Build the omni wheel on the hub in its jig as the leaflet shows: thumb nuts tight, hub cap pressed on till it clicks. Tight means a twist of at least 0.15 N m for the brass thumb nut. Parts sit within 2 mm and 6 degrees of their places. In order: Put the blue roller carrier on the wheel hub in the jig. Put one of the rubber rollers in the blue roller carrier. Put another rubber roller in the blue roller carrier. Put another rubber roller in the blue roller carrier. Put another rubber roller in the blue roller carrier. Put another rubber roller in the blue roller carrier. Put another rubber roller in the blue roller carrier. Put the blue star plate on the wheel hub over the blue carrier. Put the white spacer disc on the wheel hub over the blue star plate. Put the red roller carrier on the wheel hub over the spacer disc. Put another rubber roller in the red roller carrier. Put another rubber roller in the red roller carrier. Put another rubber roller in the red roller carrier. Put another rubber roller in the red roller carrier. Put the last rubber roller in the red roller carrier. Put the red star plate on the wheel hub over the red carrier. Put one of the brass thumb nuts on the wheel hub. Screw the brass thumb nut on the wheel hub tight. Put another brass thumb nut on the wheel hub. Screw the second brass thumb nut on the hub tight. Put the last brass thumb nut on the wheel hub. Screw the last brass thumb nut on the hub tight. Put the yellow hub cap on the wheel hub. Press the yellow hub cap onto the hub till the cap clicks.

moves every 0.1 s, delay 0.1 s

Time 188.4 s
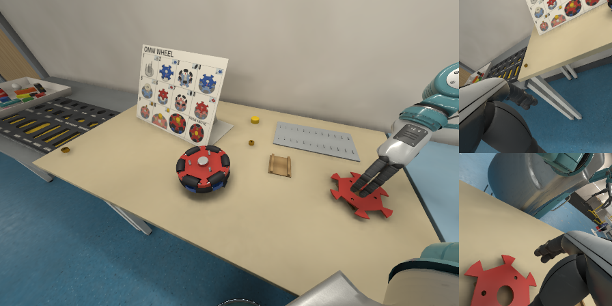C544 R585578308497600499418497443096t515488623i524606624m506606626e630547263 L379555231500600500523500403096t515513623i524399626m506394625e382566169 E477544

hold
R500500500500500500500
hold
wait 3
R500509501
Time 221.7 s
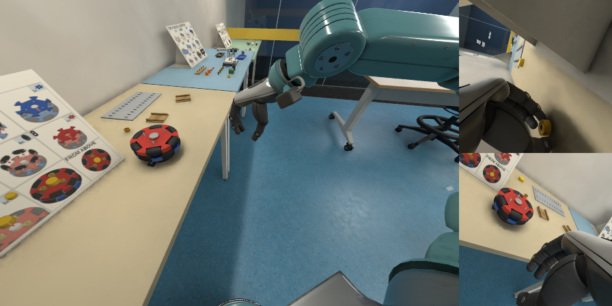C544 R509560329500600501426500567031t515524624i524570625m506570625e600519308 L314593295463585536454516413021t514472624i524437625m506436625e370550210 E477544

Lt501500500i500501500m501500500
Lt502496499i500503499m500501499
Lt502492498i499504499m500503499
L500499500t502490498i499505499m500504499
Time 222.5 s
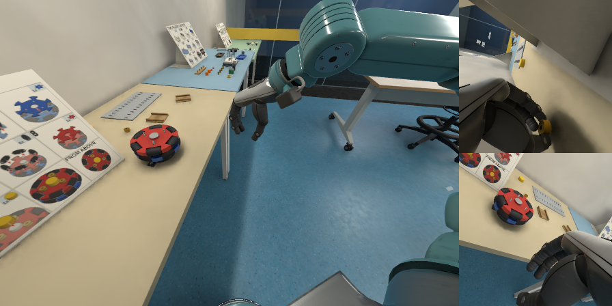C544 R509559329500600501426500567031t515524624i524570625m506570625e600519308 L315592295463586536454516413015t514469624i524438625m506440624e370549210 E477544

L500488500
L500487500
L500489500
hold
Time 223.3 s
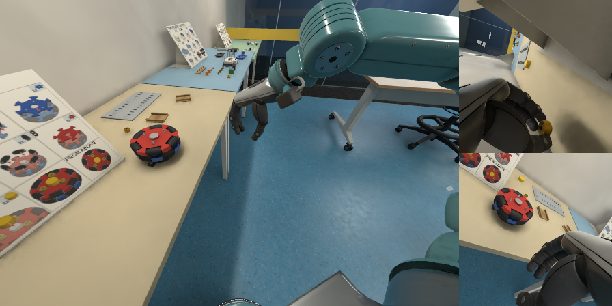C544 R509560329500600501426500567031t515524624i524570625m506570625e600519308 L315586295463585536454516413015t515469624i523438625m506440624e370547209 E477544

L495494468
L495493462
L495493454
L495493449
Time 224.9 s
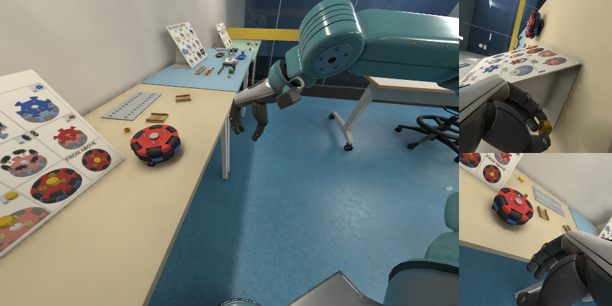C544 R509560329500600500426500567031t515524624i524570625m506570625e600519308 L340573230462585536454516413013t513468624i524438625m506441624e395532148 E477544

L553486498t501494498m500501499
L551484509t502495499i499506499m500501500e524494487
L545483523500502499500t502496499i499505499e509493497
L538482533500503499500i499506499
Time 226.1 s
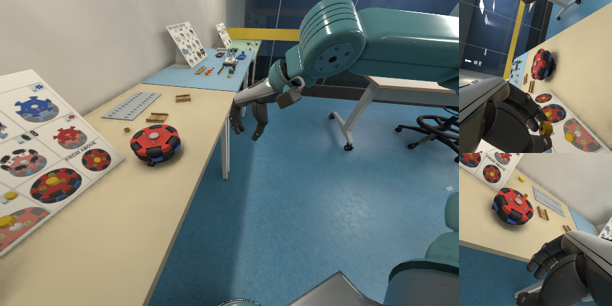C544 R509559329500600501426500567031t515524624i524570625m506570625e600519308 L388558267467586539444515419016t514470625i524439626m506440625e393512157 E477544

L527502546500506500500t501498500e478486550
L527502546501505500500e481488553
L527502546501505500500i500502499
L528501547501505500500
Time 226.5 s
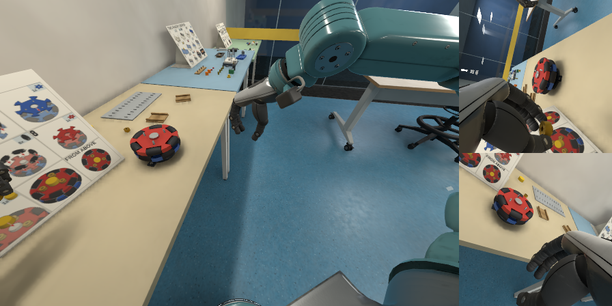C544 R509559329500600501426500567031t515524624i524570625m506570625e600519308 L398558284469586540438514423016t514470625i524439626m506440625e384504178 E477544

L529502548501505500500
L530503549501506500500e516475562
L530504548501506501500e512488559
L531505546501505501500e508500555
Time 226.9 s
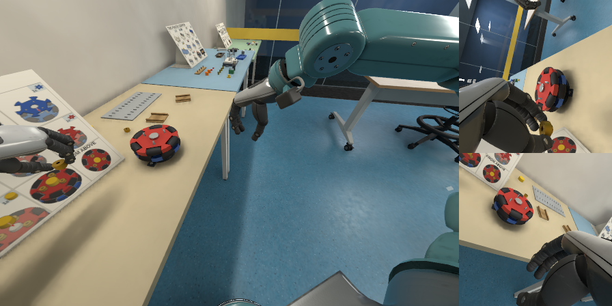C544 R509560329500600501426500567031t515524624i524570625m506570625e600519308 L411560306473586543432514428016t515470625i524439626m506439625e388492204 E477544

L532507545501504500500e505509553
L533508544500504500500e502518551
L533509543501504500500e501524549
L532509541501503501500e499531546
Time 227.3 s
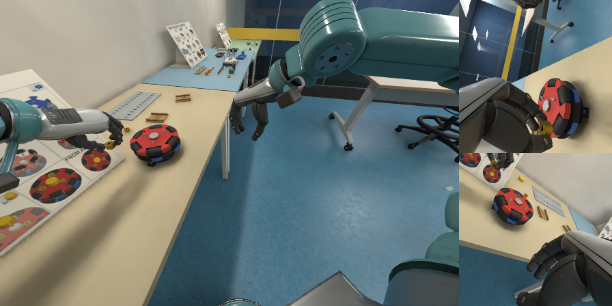C544 R509559329500600501426500567031t515524624i524570625m506570625e600519308 L426563325476587544428514432016t515470625i524439626m506439625e391494226 E477544

L528510537e495542542
L523511531e491554537
Re501501500 L515513523e491553527
L509513514e493546518
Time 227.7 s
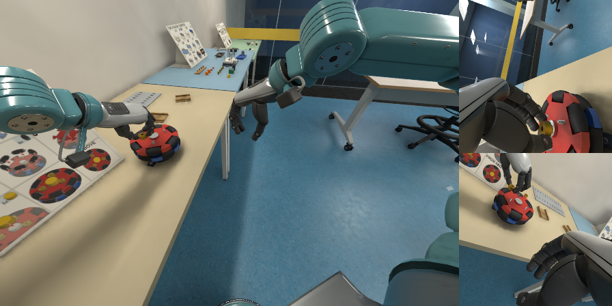C544 R509559329500600501426500567031t515524624i524570625m506570625e600519308 L437568339476586544427514433016t515470625i524439626m506439625e389511244 E477544

L505509507e496528509
hold
hold
hold
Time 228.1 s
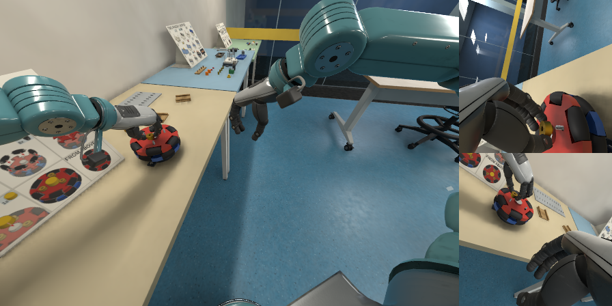C544 R509559329500600501426500567031t515524624i524570625m506570625e600519308 L439571341476586545427514433016t515470625i524439626m506439625e387523249 E477544

L502502499
L503503499e499506501
L502503499
L500502499
L500502500
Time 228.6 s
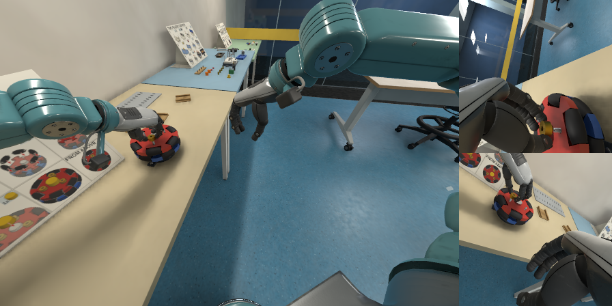C544 R509560329500600501426500567031t515524624i524570625m506570625e600519308 L439572341476586545427514433016t515470625i524439626m506439625e387525249 E477544

L500502500
L500503500
L500503500
L500504500
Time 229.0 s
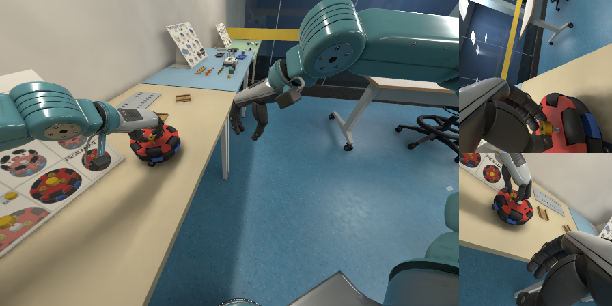C544 R509560329500600501426500567031t515524624i524570625m506570625e600519308 L439573341476586545427514433016t515470625i524439626m506439625e387525249 E477544

L501504500
L501504500
L500503500
hold
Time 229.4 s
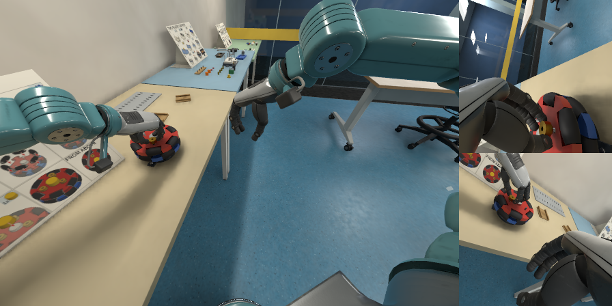C544 R509560329500600501426500567031t515524624i524570625m506570625e600519308 L439574341476586545427514433016t515470625i524439626m506439625e387526250 E477544

hold
Lt500499499i500501500
Lt500499500
Lt500501500i500499500
Lt500501500m500498500
Lt500502500i500498500m500497500
Lt500503500i500497500m500496500
Lt501506500i500493500m500494500
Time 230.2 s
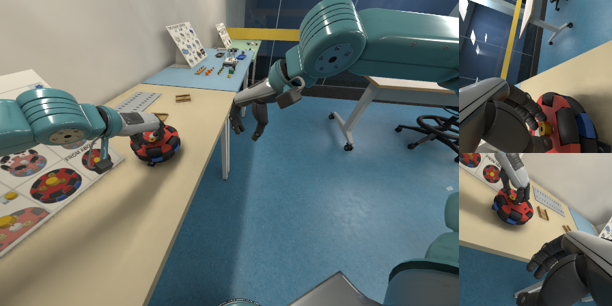C544 R509560329500600501426500567031t515524624i524570625m506570625e600519308 L439575341476586545427514433019t514472625i524438626m506438625e387526250 E477544

Li500493500m500494500
Lt501503500
hold
Lt500499500
hold
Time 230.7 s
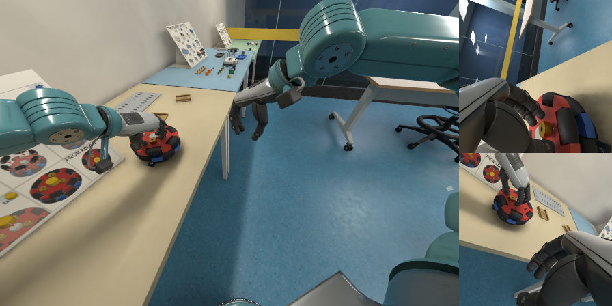C544 R509560329500600501426500567031t515524624i524570625m506570625e600519308 L439575341476586545427514433031t515476625i524430626m506430625e387526250 E477544

Lm500499500
hold
L500499500
hold
L500498500
hold
L500498500
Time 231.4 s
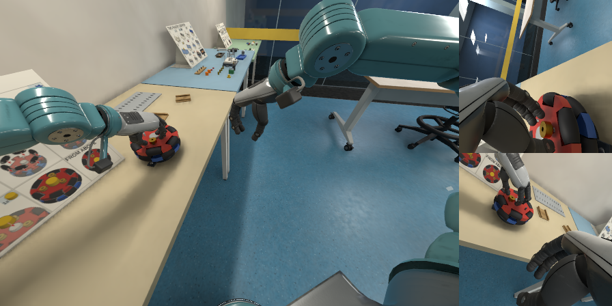C544 R509560329500600501426500567031t515524624i524570625m506570625e600519308 L439574341476586545427514433031t515476625i524430626m506430625e387526249 E477544

L500495500
L500491500
L500486500
L500482499
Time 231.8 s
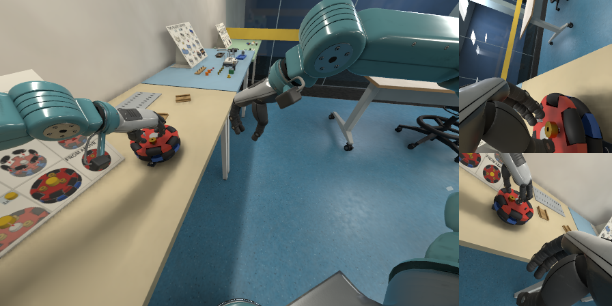C544 R509560329500600501426500567031t515524624i524570625m506570625e600519308 L439572341476586545427514433031t515476625i524430626m506430625e387525249 E477544

L496477492499499500500
L491475483498498499500e494480483
L483480470496496498500e487483471
L478488459495493497500e481490463
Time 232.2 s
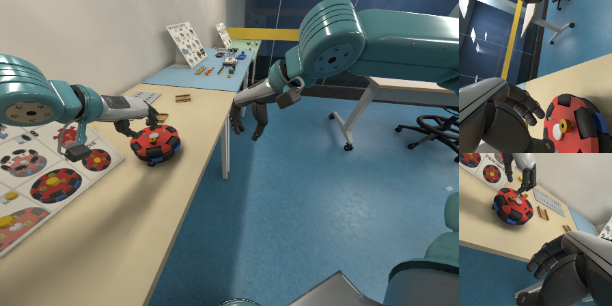C544 R509560329500600501426500567031t515524624i524570625m506570625e600520308 L437563336475587543428513432031t515476625i524430626m506430625e386519245 E477544

L475495454493492496500e479500461
L475495453493491495500
L474495452492490495500
L474496452492490494500
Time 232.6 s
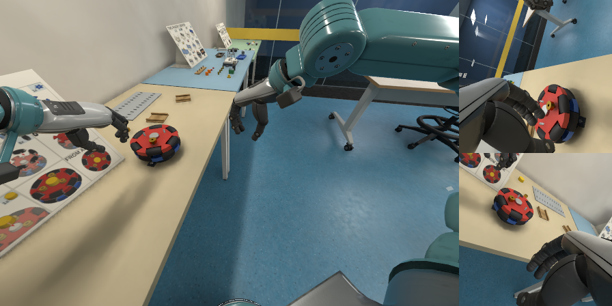C544 R509559329500600501426500567031t515524624i524570625m506570625e600519308 L427559317477591533437512423031t515476625i524430626m506430625e378517229 E477544

L474497453492490494500
L474497453492489494500
L474496453492489493500
L473496453492489493500
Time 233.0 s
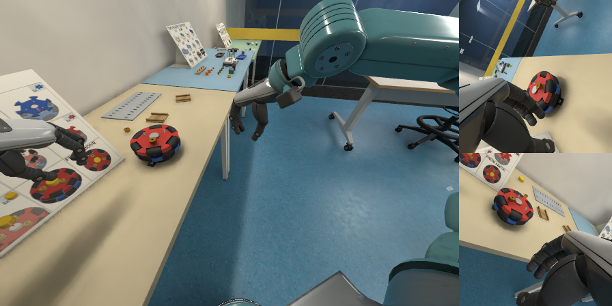C544 R509560329500600500426500567031t515524624i524570625m506570625e600519308 L417558297481596520450508414031t515476625i524430626m506430625e373520210 E477544

L473496452492490493500
L473497452493490493500
L473497452493490493500
L473496453494490493500
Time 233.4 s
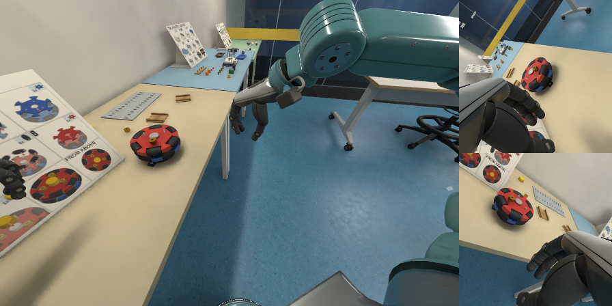C544 R509560329500600500426500567031t515524624i524570625m506570625e600520308 L406556276489599509464505407031t515476625i524430626m506430625e371529190 E477544

L474496453495491494500
L475497454495492495500
L477497459495494496500e509525475
L481498467496495497500e509518480
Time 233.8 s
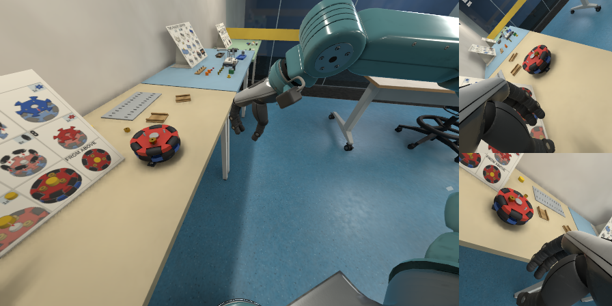C544 R509559329500600500426500567031t515524624i524570625m506570625e600520308 L396555257497600503476502403031t515476625i524430626m506430625e375543175 E477544

L489499480498497498500
L496499493499499499500
hold
hold
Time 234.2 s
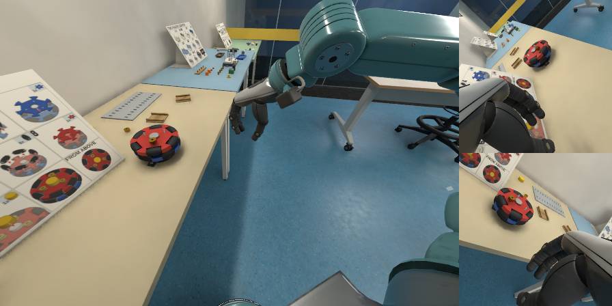C544 R509559329500600501426500567031t515524624i524570625m506570625e600519308 L393554250500600501479501402031t515476625i524430626m506430625e378548170 E477544

hold
B500500502
B500500509
B500500518
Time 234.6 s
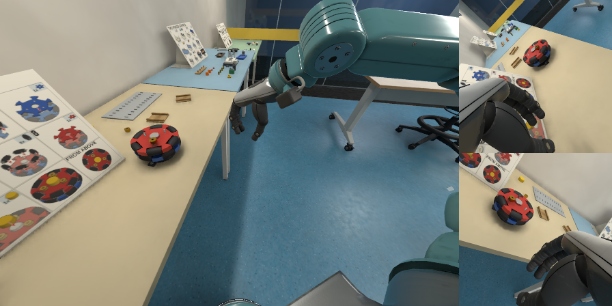C544 R509559329500600501426500567031t515524624i524570625m506570625e600519308 L393554250500600500479500402031t515476625i524430626m506430625e377548170 E477544

B500500528
B500501537
B499501545
B499501553
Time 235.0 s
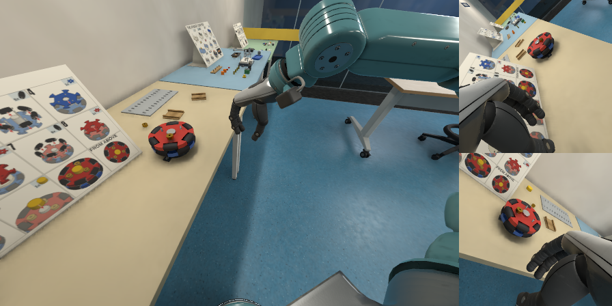C544 R509560329500600500426500567031t515524624i524570625m506570625e602519306 L393554250500600500479500402031t515476625i524430626m506430625e377548172 E477544

L500500499 B499501560
B499501566
B499501571
B500501575
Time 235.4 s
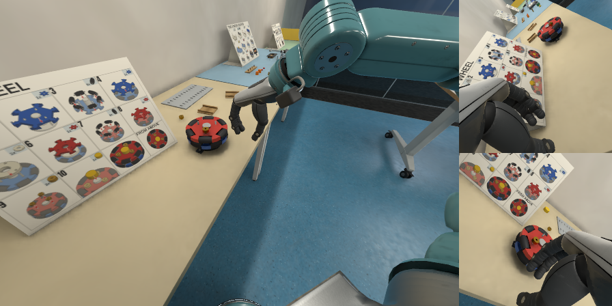C544 R509560329500600500426500567031t515524624i524570625m506570625e603519305 L393554250500600500479500402031t515476625i524430626m506430625e377548173 E477544

B500502578
B499502580
B499501581
B499501580
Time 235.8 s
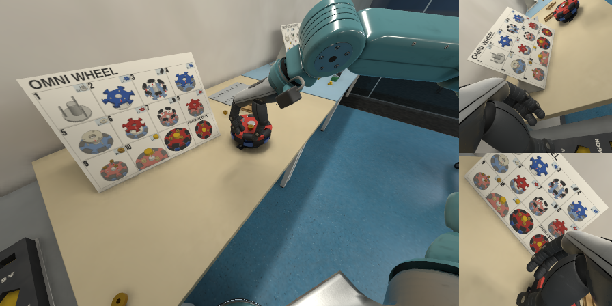C544 R509560329500600500426500567031t515524624i524570625m506570625e600519308 L393554250500600500479500402031t515476625i524430626m506430625e378548170 E477544

B499501578
B499502576
B499502572
B499501566
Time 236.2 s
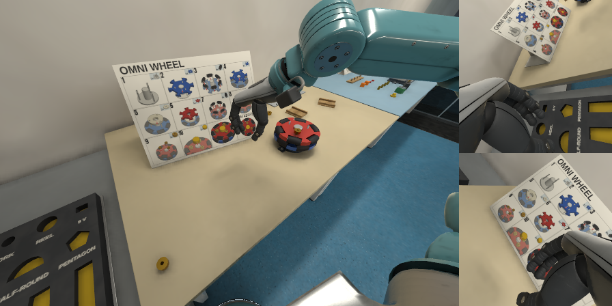C544 R509559329500600500426500567031t515524624i524570625m506570625e603519306 L393554250500600500479500402031t515476625i524430626m506430625e377548174 E477544

B499501560
B500501554
B500501546
B500500537
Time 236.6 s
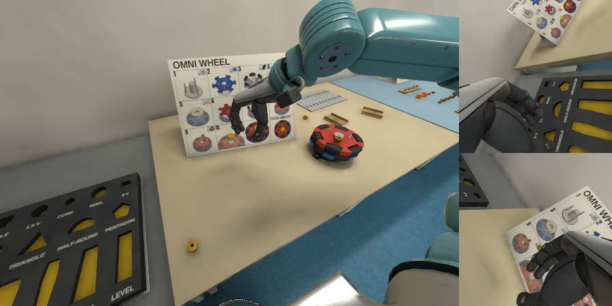C544 R509559329500600500426500567031t515524624i524570625m506570625e600519308 L393554250500600500479500402031t515476625i524430626m506430625e377548170 E477544

B500500529
B500500520
B500501510
hold
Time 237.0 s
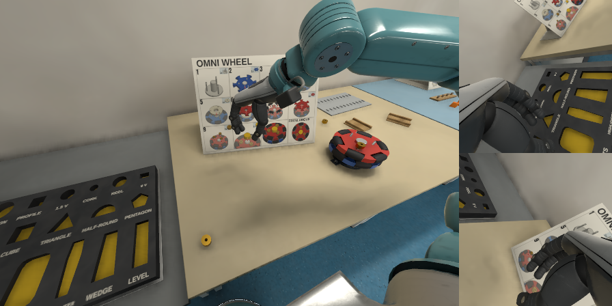C544 R509559329500600501426500567031t515524624i524570625m506570625e600519308 L393554250500600500479500402031t515476625i524430626m506430625e377548170 E477544

hold
hold
hold
hold
Re499504502
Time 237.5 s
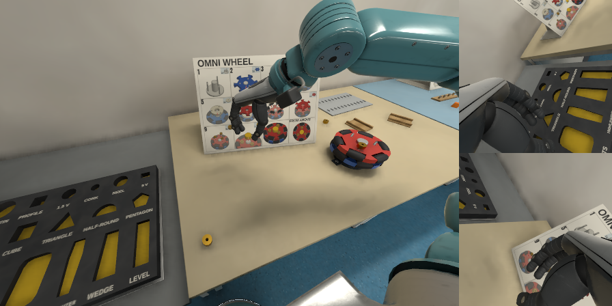C544 R509559329500600501426500567031t515524624i524570625m506570625e600519308 L393554250500600500479500402031t515476625i524430626m506430625e377548170 E477544

Re498513506
Re497520509
Re496523510 Le500501500
Re495523509
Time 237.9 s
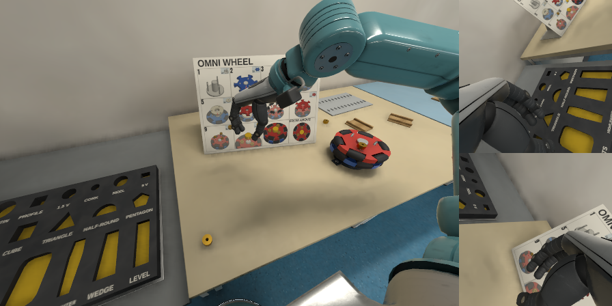C544 R509559329500600501426500567031t515524624i524570625m506570625e599524310 L393554250500600500479500402031t515476625i524430626m506430625e377548170 E477544

Re493522509
Re493521508
Re492522508
Re490523508
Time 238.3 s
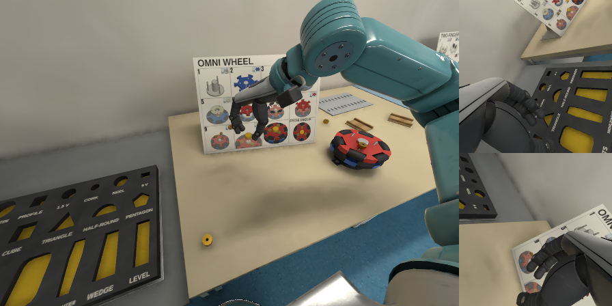C544 R509559329500600501426500567031t515524624i524570625m506570625e597533314 L393554250500600500479500402031t515476625i524430626m506430625e377548170 E477544

Re489525508
Re487525508
Re485527508
Re483528507
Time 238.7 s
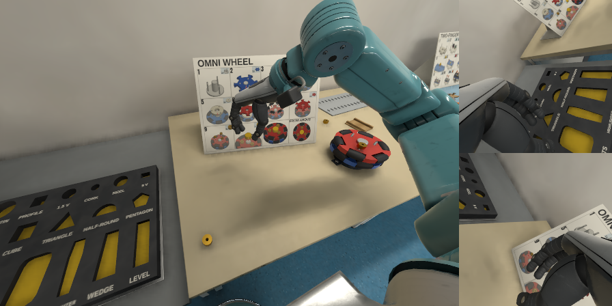C544 R509559329500600500426500567031t515524624i524570625m506570625e593543317 L393554250500600500479500402031t515476625i524430626m506430625e377548170 E477544

Re479528507
Re476529506
Re473530505
R501500500t500501500i500499500m500499500e475527503
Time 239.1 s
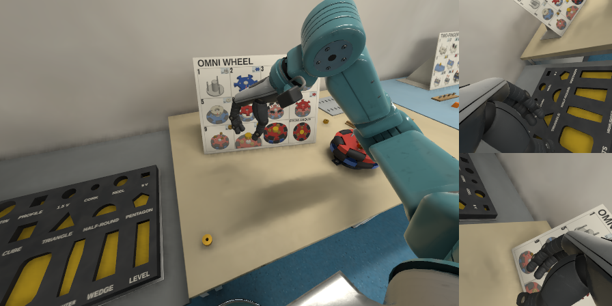C544 R509559329500600500426500567031t515524624i524570625m506570625e585555319 L393554250500600500479500402031t515476625i524430626m506430625e377548170 E477544

R514502497t501503500e502513496
R530504494t500501500e537496485
R546505492t500503500i500499500m500499500e567483470
R553506490t500499500m500501500e571485458
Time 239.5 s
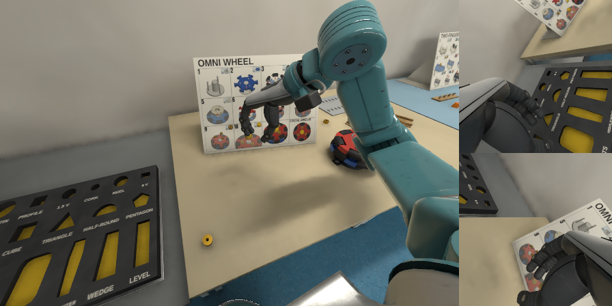C544 R517561328500600501426500567028t515526624i524569625m506569625e586561317 L393554250500600500479500402031t515476625i524430626m506430625e377548170 E477544

R544505491m500501500e554490460
R529503494e534493470
R520503497
R519503497
